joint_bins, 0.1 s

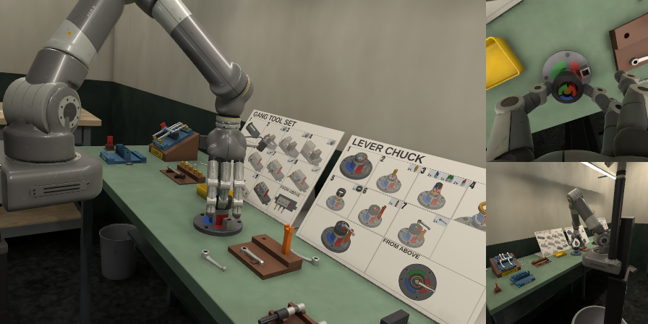R joints -33 33 -74 128 27 58 43, 410 -205 80, 0 -1 -100, -60 -80 1, 52, tips 0 -38 175, 30 94 176, 0 37 178, -30 95 176. Torso joints 780. Base. Camera -191 -857 390, 69 68 -24, 71 -69 12

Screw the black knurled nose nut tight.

125 129 125 129 130 128 135 62 128 128 128 128 128 128 128 128 128 128 128 128 128 128 128 128
